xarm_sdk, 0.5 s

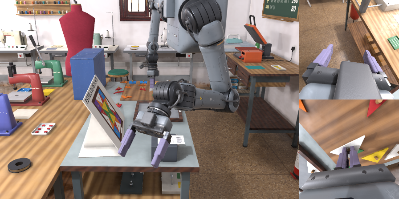R 73 -642 912, 0 0 -100, -45 -89 0, 11. L 306 563 1096, 49 59 -64, 77 -64 0, 94. Base. Camera 372 1196 1489, -14 -93 -34, -99 15 0
right.set_servo_cartesian([72.6, -641.8, 912.3, 179.7, 0.0, -27.0])
right.set_gripper_position(98)
left.set_servo_cartesian([306.1, 563.1, 1095.6, 179.8, -50.0, 50.2])
left.set_gripper_position(850)
base.move(0.0, 0.0, 0.0)

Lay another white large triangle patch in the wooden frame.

right.set_servo_cartesian([121.5, -512.6, 912.7, 179.9, 0.1, -27.0])
right.set_gripper_position(0)
left.set_servo_cartesian([305.8, 563.3, 1095.7, 179.9, -50.0, 50.2])
base.move(-0.2, 0.0, 0.0)
